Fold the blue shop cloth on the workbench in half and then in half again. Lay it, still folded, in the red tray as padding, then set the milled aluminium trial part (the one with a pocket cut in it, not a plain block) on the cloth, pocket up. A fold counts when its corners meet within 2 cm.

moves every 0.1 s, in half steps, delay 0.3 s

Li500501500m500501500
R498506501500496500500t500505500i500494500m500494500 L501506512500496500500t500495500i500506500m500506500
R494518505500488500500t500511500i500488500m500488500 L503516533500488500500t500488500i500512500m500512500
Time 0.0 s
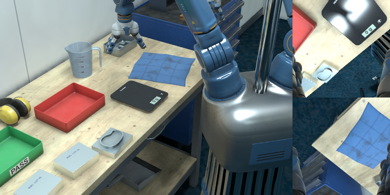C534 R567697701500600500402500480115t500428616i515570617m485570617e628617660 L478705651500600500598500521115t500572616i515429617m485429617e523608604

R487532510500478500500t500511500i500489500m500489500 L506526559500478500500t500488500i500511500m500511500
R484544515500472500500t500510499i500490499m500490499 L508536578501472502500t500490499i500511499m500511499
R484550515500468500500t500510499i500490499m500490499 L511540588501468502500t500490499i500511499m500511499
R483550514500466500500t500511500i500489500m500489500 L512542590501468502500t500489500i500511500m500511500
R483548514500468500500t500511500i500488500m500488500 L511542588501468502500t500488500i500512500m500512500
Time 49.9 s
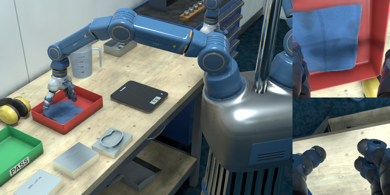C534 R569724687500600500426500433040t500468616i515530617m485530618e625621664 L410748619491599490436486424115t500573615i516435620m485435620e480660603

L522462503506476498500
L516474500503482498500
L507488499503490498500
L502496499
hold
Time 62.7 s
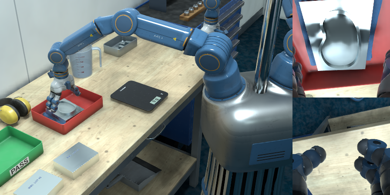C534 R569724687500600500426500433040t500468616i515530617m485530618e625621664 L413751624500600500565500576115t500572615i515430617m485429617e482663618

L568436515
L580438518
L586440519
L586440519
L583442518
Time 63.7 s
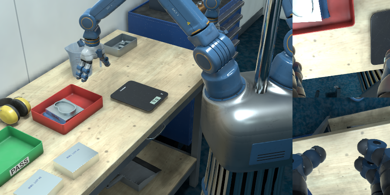C534 R569724687500600500426500433040t500468616i515530617m485530618e625621664 L448719632500600501565500576115t500572615i515430617m485429617e507621615

hold
hold
hold
hold
hold
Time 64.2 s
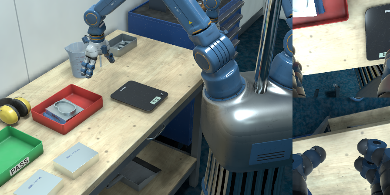C534 R569724687500600500426500433040t500468616i515530617m485530618e625621664 L451717632500600500565500576115t500572615i515430617m485429617e511617613

L500500500
hold
L500500500
hold
hold
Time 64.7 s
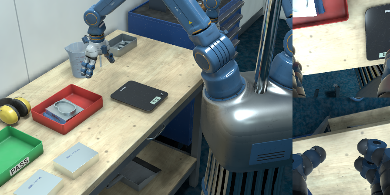C534 R569724687500600500426500433040t500468616i515530617m485530618e625621664 L451717633500600500565500576115t500572615i515430617m485429617e511617613

hold
hold
hold
hold
hold
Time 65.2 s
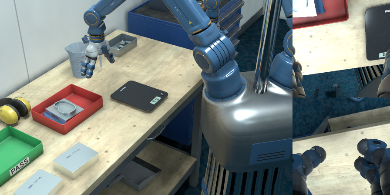C534 R569724687500600500426500433040t500468616i515530617m485530618e625621664 L451717633500600500565500576115t500572615i515430617m485429617e511617613

done
